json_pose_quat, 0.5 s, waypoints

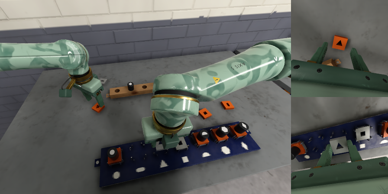R 308 -48 81, 1 1 -100, 19 -98 -1, 40. L 490 215 54, 0 0 -100, 47 88 0, 60. Base. Head 0 49. Camera 173 0 442, 66 0 -75, 0 -100 0
{"right": {"position": [0.308, -0.048, 0.081], "rotation": [0.003, -0.995, -0.095, -0.005], "gripper": 0.040}, "left": {"position": [0.490, 0.215, 0.054], "rotation": [0.001, -0.245, -0.970, 0.001], "gripper": 0.060}, "base": [0.000, 0.000, 0.000], "head": [0.001, 0.851]}

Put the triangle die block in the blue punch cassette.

{"right": {"position": [0.307, -0.049, 0.037], "rotation": [0.004, -0.995, -0.095, -0.006], "gripper": 0.031}, "left": {"position": [0.490, 0.215, 0.018], "rotation": [-0.001, -0.245, -0.970, 0.001]}, "head": [0.004, 0.851]}
